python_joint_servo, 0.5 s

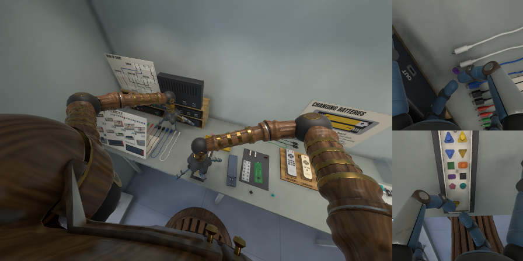R joints 7 80 -116 115 68 -72 -108, 403 117 54, 1 0 -100, -74 -68 -1, 16, tips 0 -18 163, 146 0 158, 0 17 163, -146 0 157. L joints 60 79 -111 90 78 -69 60, 674 416 40, -1 0 -100, -91 -42 1, 7, tips 0 13 163, 146 0 157, 0 -13 163, -144 0 159. Torso joints 402. Base. Head 20 52. Camera 109 29 840, 58 21 -79, 34 -94 0
right.servo_j([0.119, 1.390, -2.021, 2.008, 1.185, -1.256, -1.888])
right.gripper.move(0.016)
right.move_thumb(0.000, -0.018, 0.163)
right.move_index(0.146, 0.000, 0.158)
right.move_middle(0.000, 0.017, 0.163)
right.move_ring(-0.146, 0.000, 0.157)
left.servo_j([1.043, 1.382, -1.941, 1.576, 1.368, -1.212, 1.039])
left.gripper.move(0.007)
left.move_thumb(0.000, 0.013, 0.163)
left.move_index(0.146, 0.000, 0.157)
left.move_middle(0.000, -0.013, 0.163)
left.move_ring(-0.144, 0.000, 0.159)
torso.move(0.402)
base.move(0.000, 0.000, 0.000)
head.move(0.349, 0.900)

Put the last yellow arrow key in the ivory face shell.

right.servo_j([0.115, 1.375, -2.024, 1.994, 1.185, -1.256, -1.870])
right.move_middle(0.000, 0.018, 0.163)
right.move_ring(-0.146, 0.000, 0.158)
left.move_ring(-0.146, 0.000, 0.158)
head.move(0.347, 0.900)
